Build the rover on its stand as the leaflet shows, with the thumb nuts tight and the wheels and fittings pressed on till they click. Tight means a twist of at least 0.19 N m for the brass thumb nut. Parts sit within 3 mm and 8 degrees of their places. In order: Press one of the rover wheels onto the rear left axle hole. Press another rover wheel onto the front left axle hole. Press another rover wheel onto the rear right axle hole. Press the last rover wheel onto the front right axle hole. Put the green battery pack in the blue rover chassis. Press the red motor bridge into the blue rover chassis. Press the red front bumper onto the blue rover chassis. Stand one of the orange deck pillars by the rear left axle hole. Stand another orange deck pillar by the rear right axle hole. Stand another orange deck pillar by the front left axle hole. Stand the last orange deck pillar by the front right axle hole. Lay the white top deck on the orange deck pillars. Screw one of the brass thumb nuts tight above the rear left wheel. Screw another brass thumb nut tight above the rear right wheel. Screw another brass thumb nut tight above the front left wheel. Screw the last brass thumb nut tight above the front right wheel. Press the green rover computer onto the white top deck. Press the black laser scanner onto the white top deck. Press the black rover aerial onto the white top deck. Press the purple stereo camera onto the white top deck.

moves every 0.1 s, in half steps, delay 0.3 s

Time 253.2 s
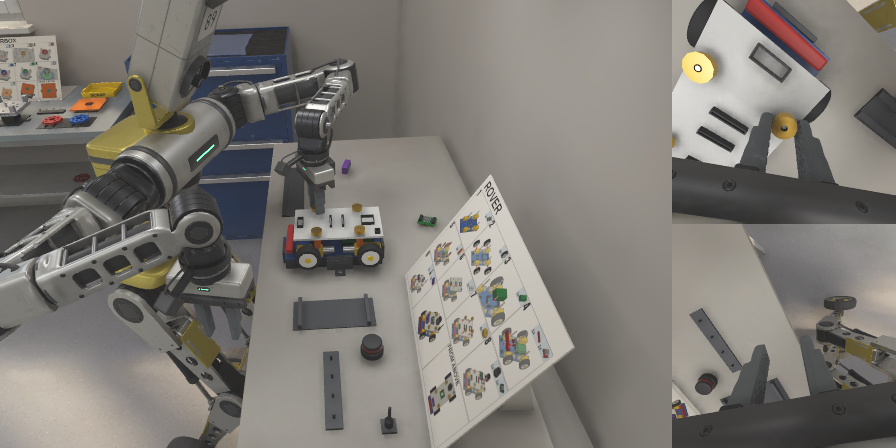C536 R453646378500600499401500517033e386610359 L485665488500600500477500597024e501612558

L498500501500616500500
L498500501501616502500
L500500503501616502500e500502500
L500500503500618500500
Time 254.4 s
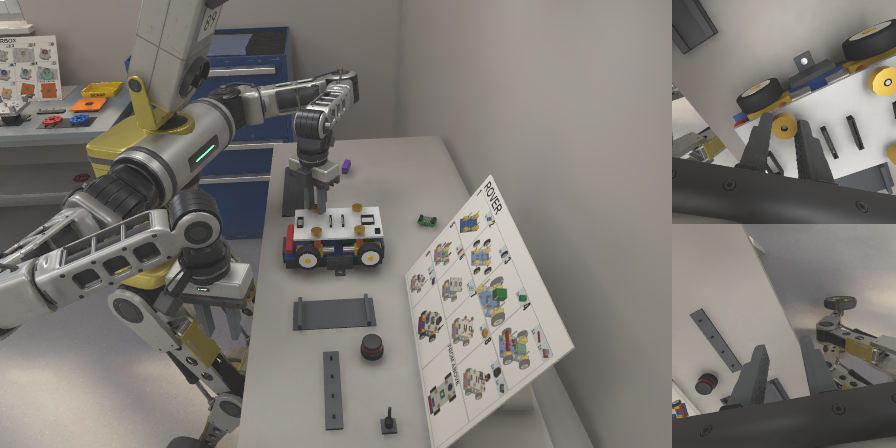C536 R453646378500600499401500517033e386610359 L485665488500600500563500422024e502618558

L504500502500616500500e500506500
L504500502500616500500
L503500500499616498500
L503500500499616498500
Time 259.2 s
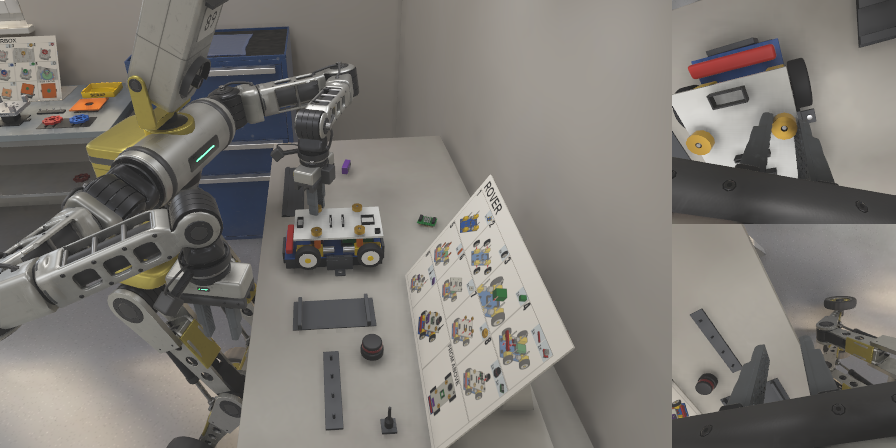C536 R453646377500600499401500517033e386610359 L485665488500600500562500579024e502614558

L500500503503616500500e502504499
L501500504502616499500
L501500504502616499500
L501500504502616499500
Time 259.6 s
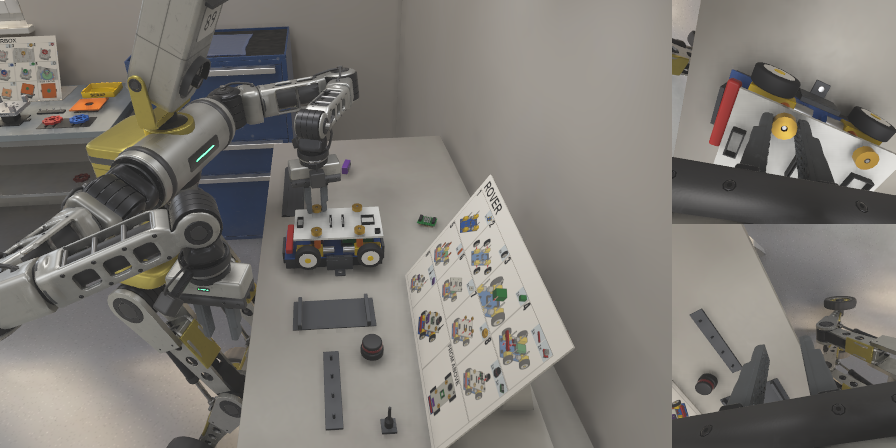C536 R453646377500600499401500517033e386610359 L485665488500600500600500501024e502616558

L503500503502616499500e500502497
L503500503502616499500
L503500503502616499500
L504500502502616499500
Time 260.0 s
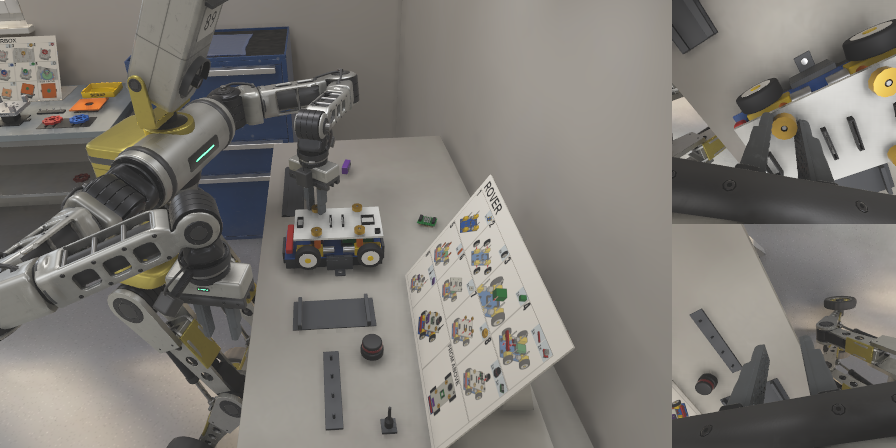C536 R453646377500600499401500517033e386610359 L485665488500600500563500422023e502618558

L504500502500616500500
L504500502500616500500e500504503
L503500500499616498500
L503500500499616498500
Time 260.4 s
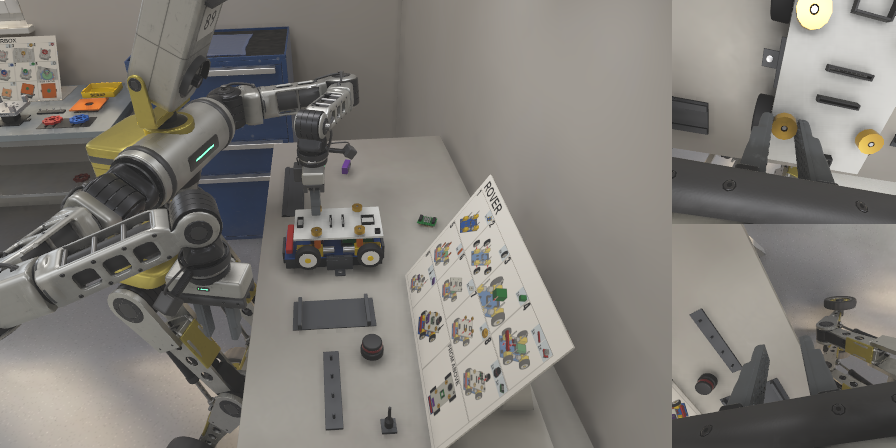C536 R453646378500600499401500517033e386609359 L485665488499600500479500402024e502620557

L503500500499616498500
L503500500500616500500e501500502
L502500499500600500510
L502500499500518500508
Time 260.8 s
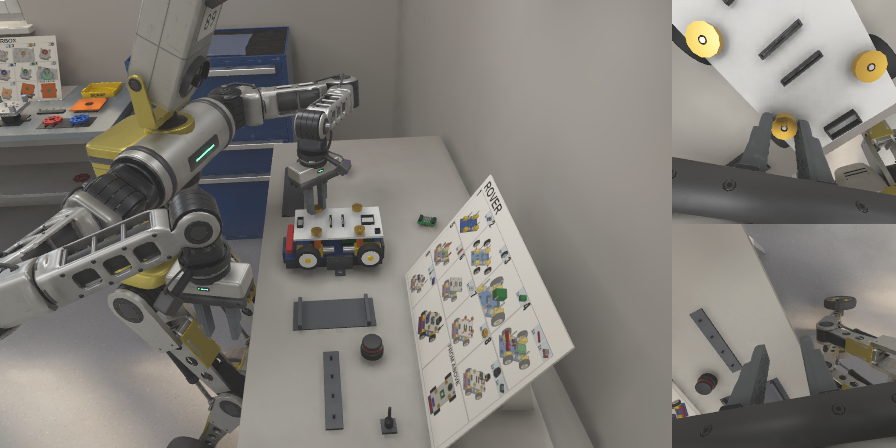C536 R453646378500600499401500517033e386610359 L485665488500600500411500455023e502621557

L500502500500430500500
L500502500500390500500
L500500500500384500500
L500498500500384500500e499488506
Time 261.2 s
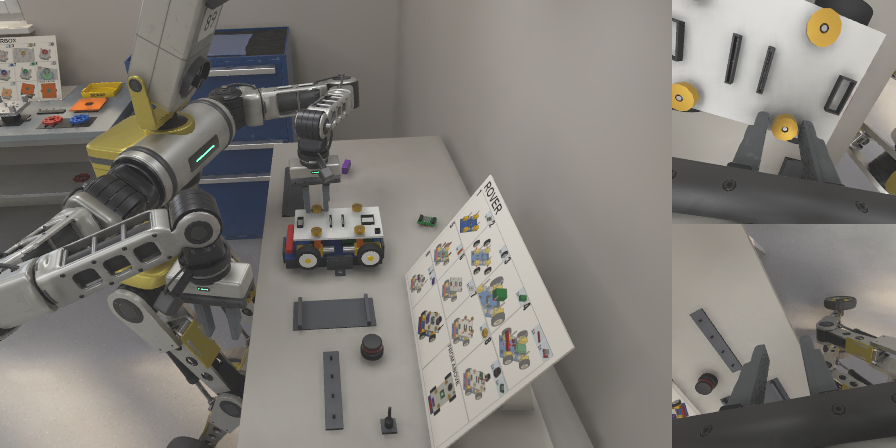C536 R453646378500600499401500517033e386610359 L485665488500600500405500469031e502621557

L500500500500384500500
L500500500500382500500
L500500500500382500500
L500500500500384500500
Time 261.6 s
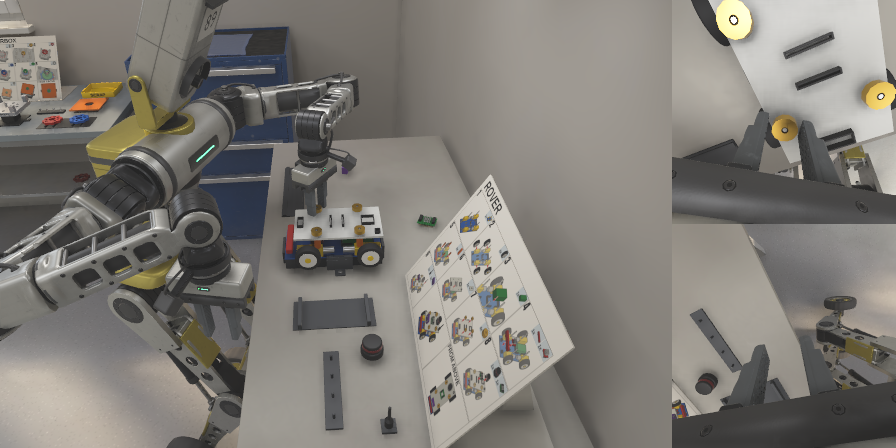C536 R453646378500600499401500517033e386610359 L485665488500600500464500407031e502620558

L500500500500384500500e499488498
L500500500500384500500
L500500500500384500500
L500500500500384500500
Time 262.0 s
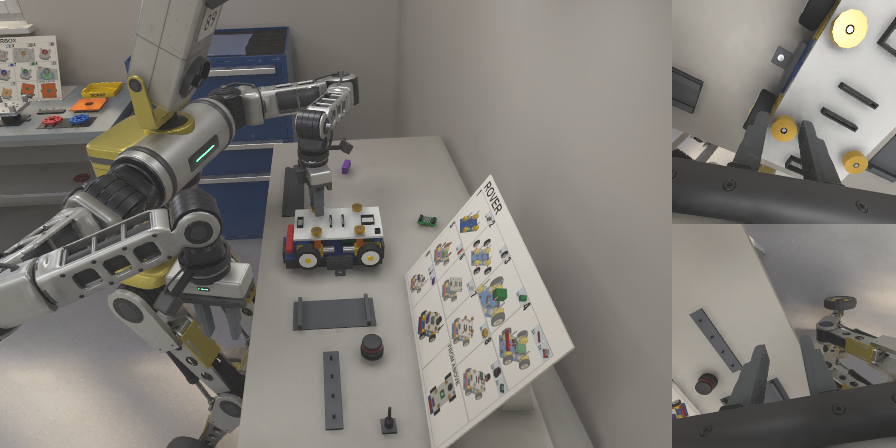C536 R453646378500600499401500517033e386610359 L485665488500600500551500414031e502618558

L500500500500384500500e499486498
L500500500500384500500
L500500500500384500500
L500500500500384500500
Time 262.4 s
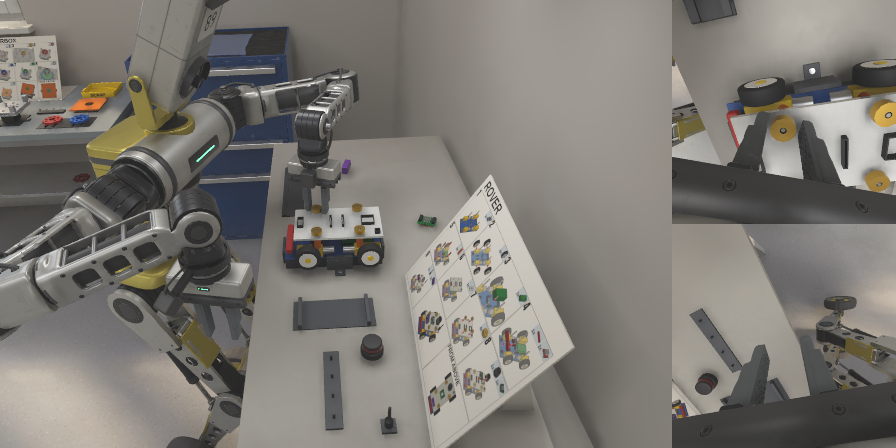C536 R453646378500600499401500517033e386610359 L485665488500600500599500486031e502616558

L500500500500384500500
L500500500500384500500e498486501
L500500500500382500500
L500498500500382500500
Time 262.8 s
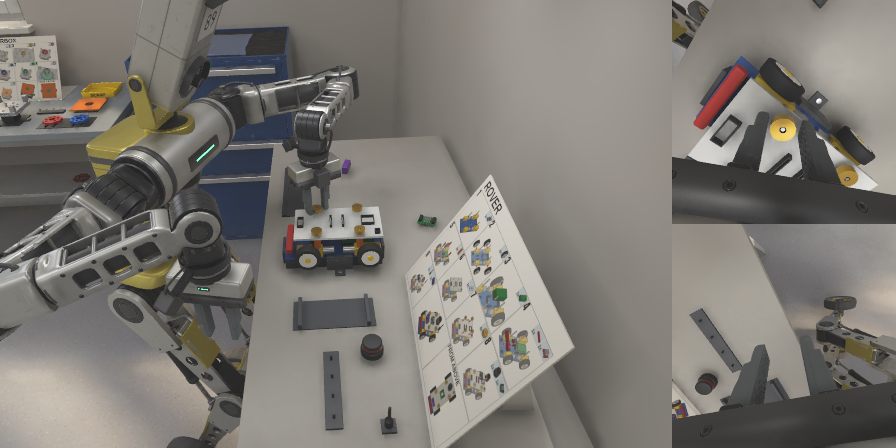C536 R453646378500600499401500517033e386610359 L485665488500600500573499568031e502615558

L500498500499384498500
L500500500499384498500
L500502500498384501500e497488503
L500500500498384501500
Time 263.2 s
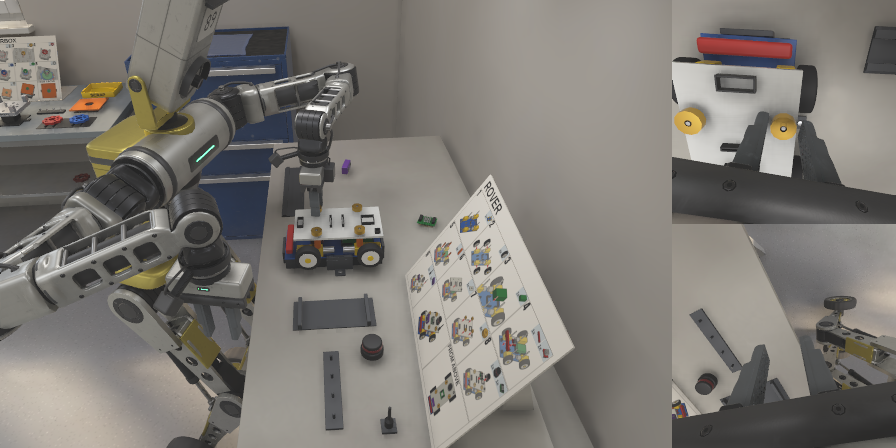C536 R453646378500600499401500517033e386610359 L485665488500600501503499600031e502613558

L500498500500392500500
L498500501500434500500
L500500500500478500500
L500500500
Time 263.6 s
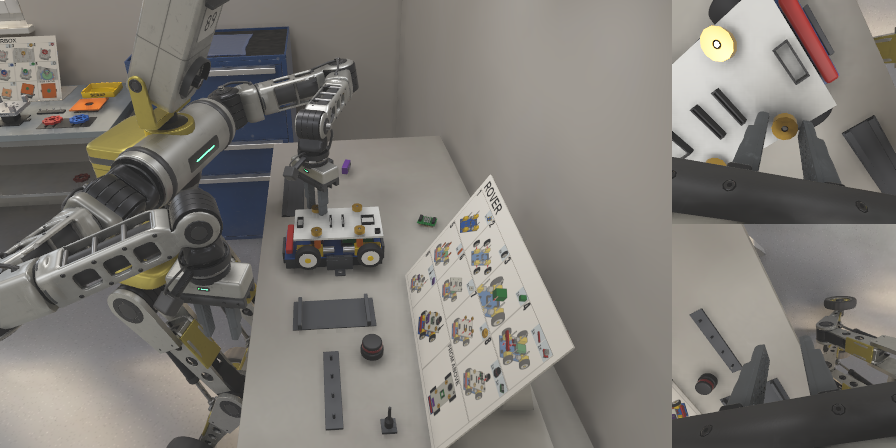C536 R453646378500600499401500517033e386610359 L485665488500600500419500558031e501610558

hold
L500500500500508500468
L500500500500550500500
L500500500500594500500
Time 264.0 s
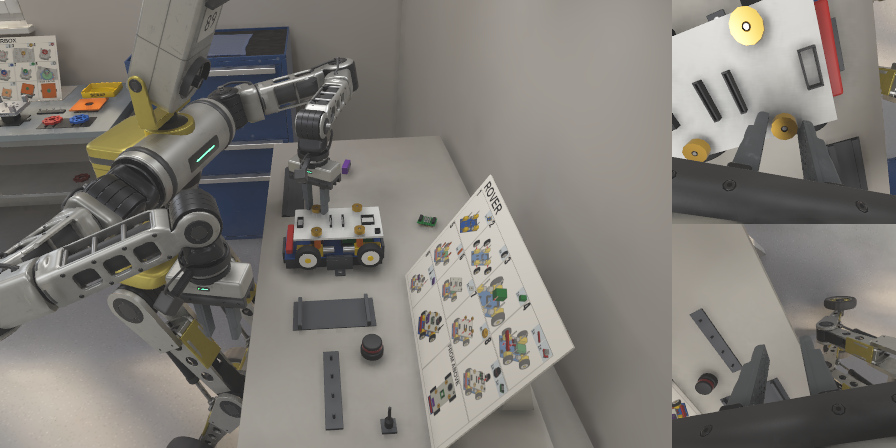C536 R453646378500600499401500517033e386610359 L485665488500600500413500550031e501610558

L500500500500612500500e501506502
L500500500500616500500
L500500500500618500500
L500500500500618500500
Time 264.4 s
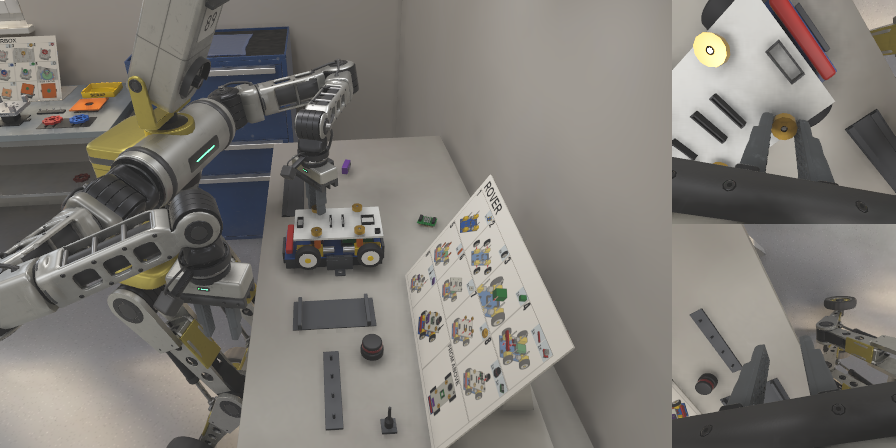C536 R453646378500600499401500517033e386610359 L485665488500600500456500590024e501612558

L498500501500616500500
L498500501500616500500e500502500
L500500503500616500500
L500500503500616500500
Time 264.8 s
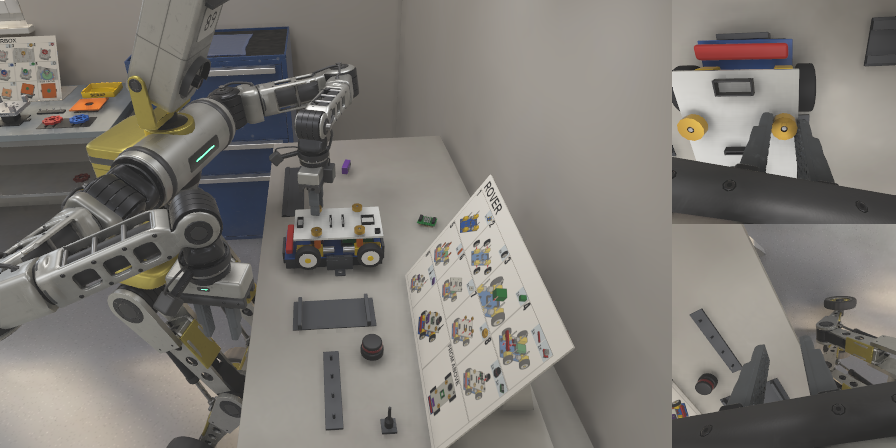C536 R453646377500600499401500517033e386610359 L485665488500600500543500590024e502615558

L500500503502616499500
L500500503502616499500
L500500503502616499500e500504497
L500502503502616499500
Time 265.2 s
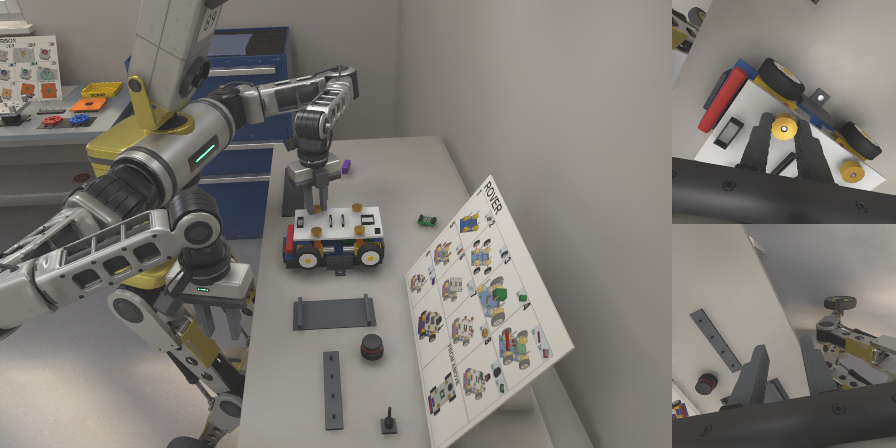C536 R453646377500600499401500517033e386610359 L485665488500600499597500523024e502616558

L503502503502618499500
L503502503502618499500
L503502503502616499500e500502500
L503502503502616499500
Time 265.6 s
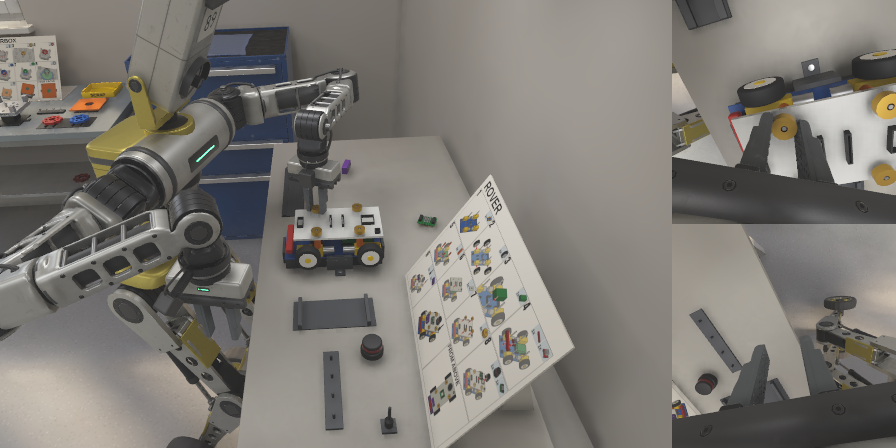C536 R453646377500600499401500517033e386610359 L485665488500600500579500438024e502618558

L503502503500616500500
L501502502500616500500
L503502500502616499500
L503502500502616499500e500500497
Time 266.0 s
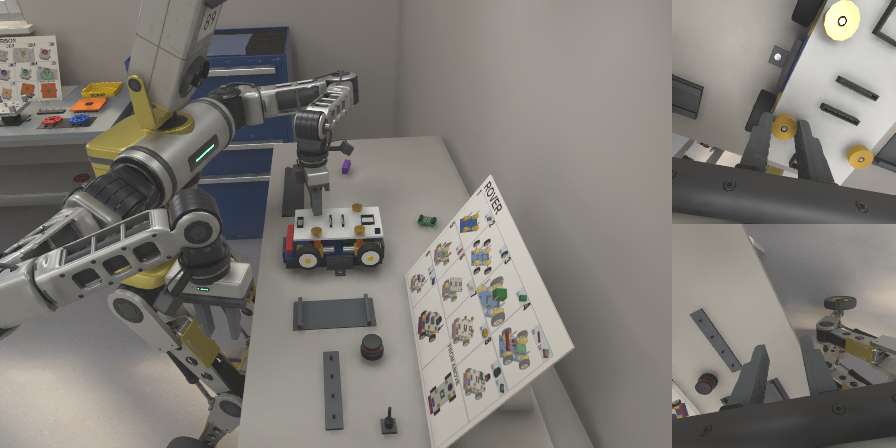C536 R453646378500600499401500517033e386610359 L485665488500600500501500400024e502619558

L503502500500616500500
L503502500500616500500
L503502500500616500500
L503502500500600500510
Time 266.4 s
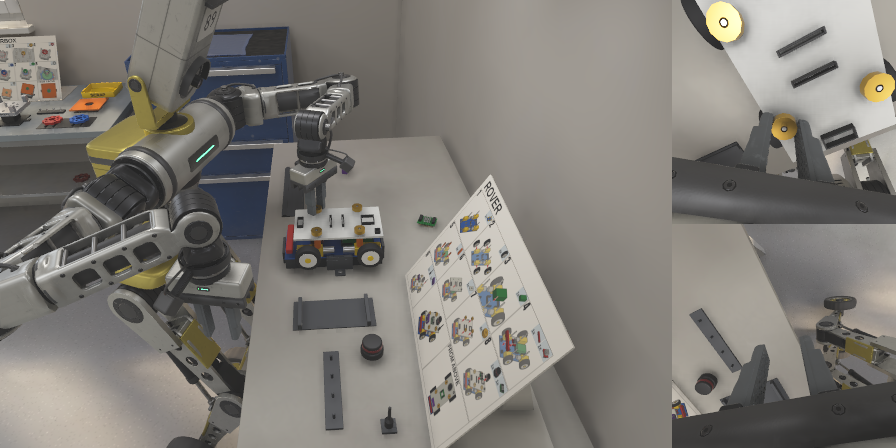C536 R453646378500600499401500517033e386610359 L485665488500600500430500428024e502620557

L502502499500520500507
L500500500500434500500e501490502
L500500500500398500500
L500500500500390500500
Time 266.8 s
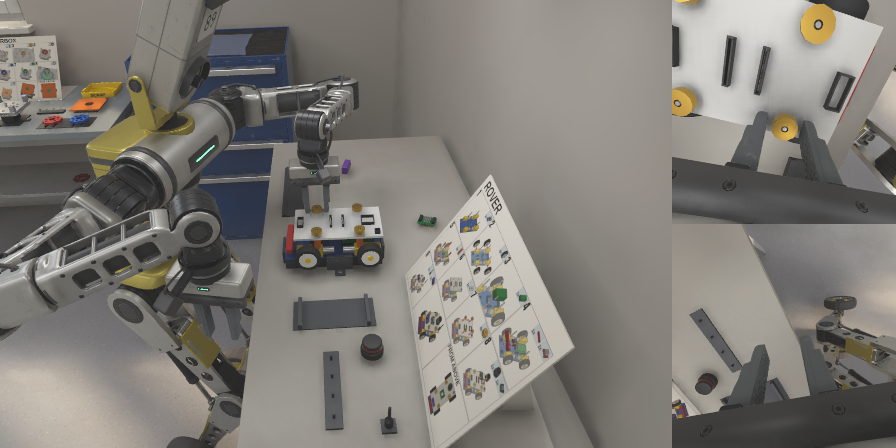C536 R453646378500600499401500517033e386610359 L485666488500600500401500489031e502622557

L500500500500390500500
L500500500500390500500
L500500500500390500500e499488506
L500500500500390500500
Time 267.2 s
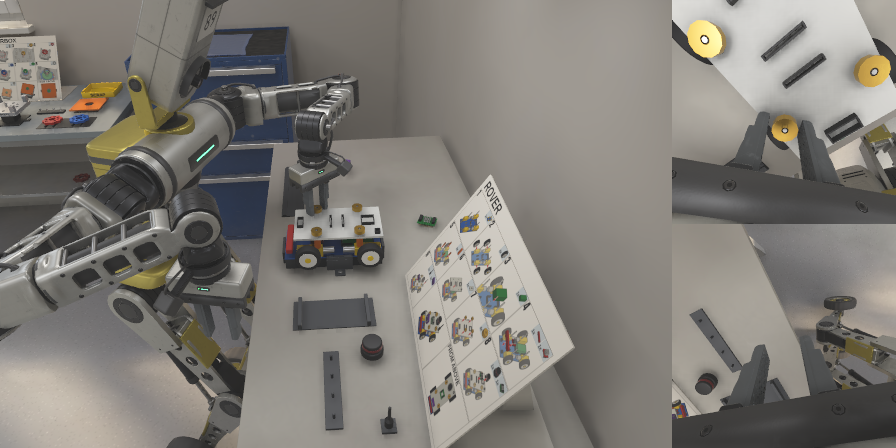C536 R453646378500600499401500517033e386610359 L485666488500600500440500420031e502621557

L500500500500392500500
L500500500500392500500
L500500500500390500500
L500500500500390500500e499490498
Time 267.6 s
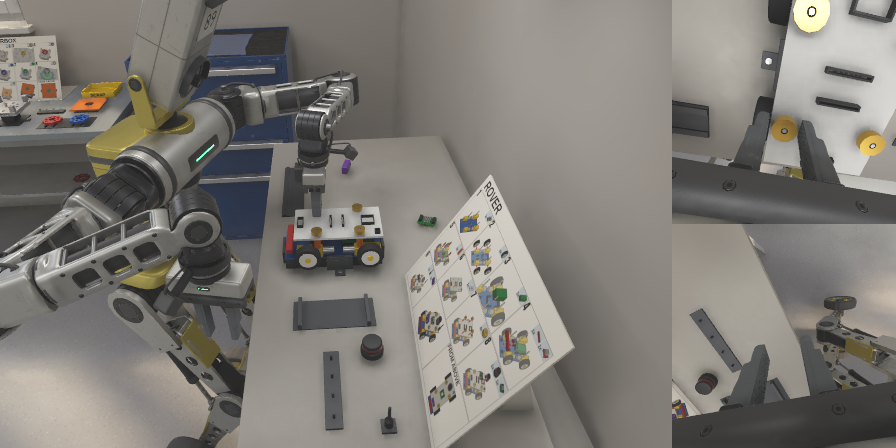C536 R453646378500600499401500517033e386610359 L485666488500600500519500402031e502619558

L500500500500390500500
L500498500500390500500
L500500500500392500500
L500500500500392500500
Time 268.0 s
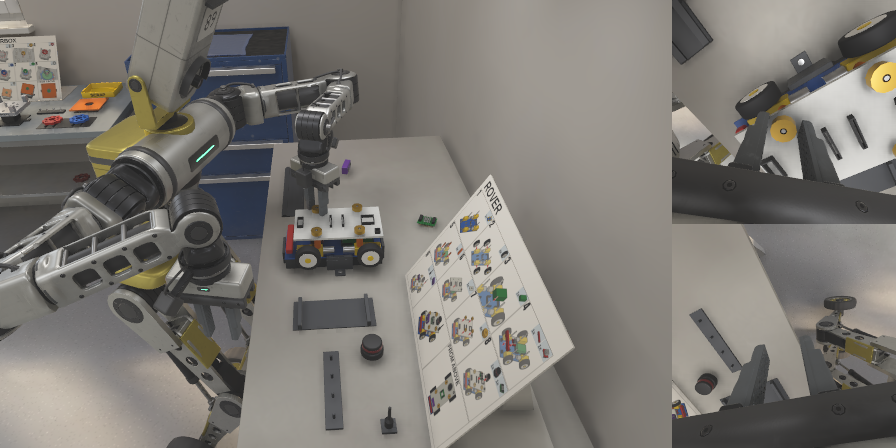C536 R453646378500600499401500517033e386610359 L485666488500600500586500450031e502617558

L500500500500390500500e499488498
L500500500500390500500
L500500500500390500500
L500500500500392500500
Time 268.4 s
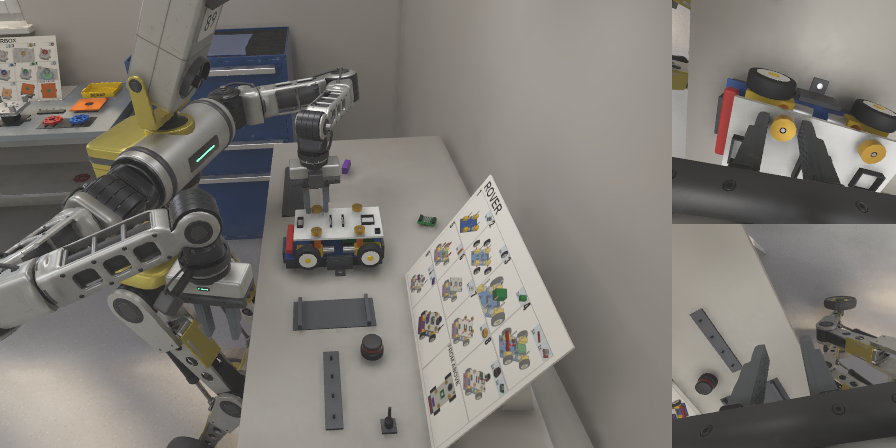C536 R453646378500600499401500517033e386610359 L485666488500600500595500531031e502616558

L500500500500392500500e499488498
L500500500500390500500
L500500500500390500500
L500500500498390501500
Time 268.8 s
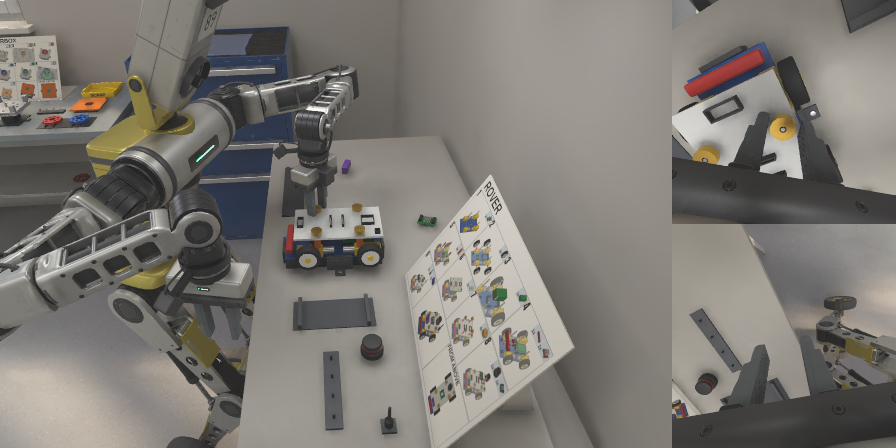C536 R453646378500600499401500517033e386610359 L485666488500600500541500591031e502614558

L500500500500390500500e498488501
L498500501500406500469
L499500498499484498500
L500500500500566500500
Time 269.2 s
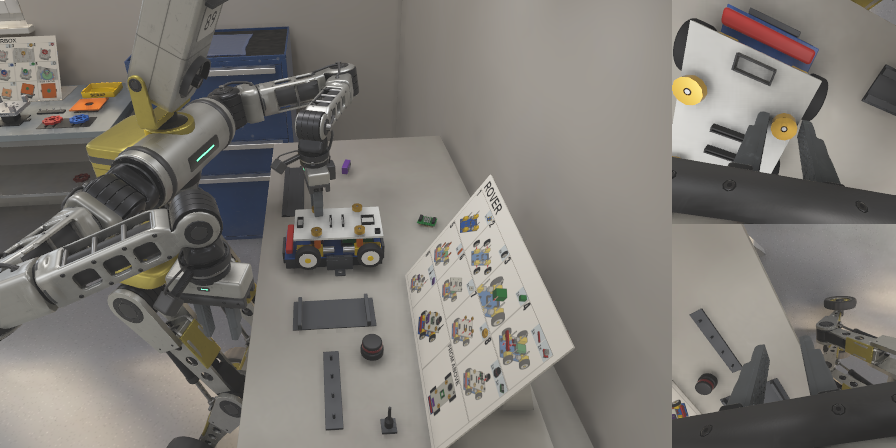C536 R453646378500600499401500517033e386610359 L485666488500600500468500595031e502613558

L500500500500602500500
L500500500500610500500
L498500501500610500500e500504500
L498500501500608500500
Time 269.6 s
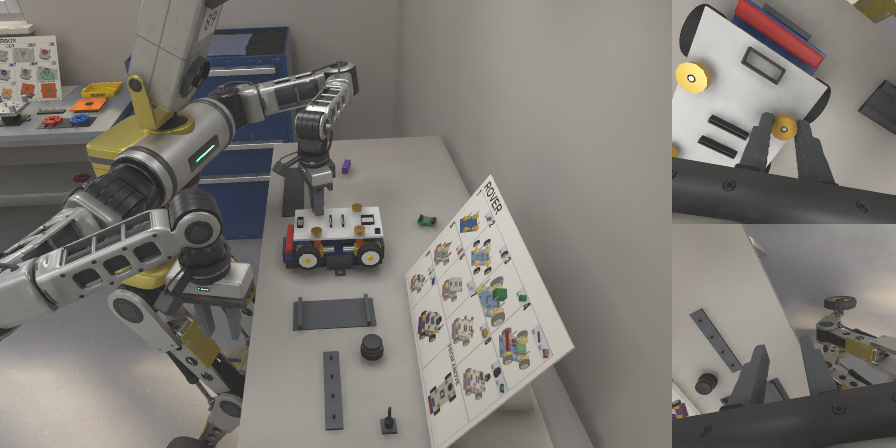C536 R453646378500600499401500517033e386610359 L485666488500600500485500599024e502613558

L498500501500608500500
L500500503501608502500
L500500503501608502500
L500500503500608500500e499500498
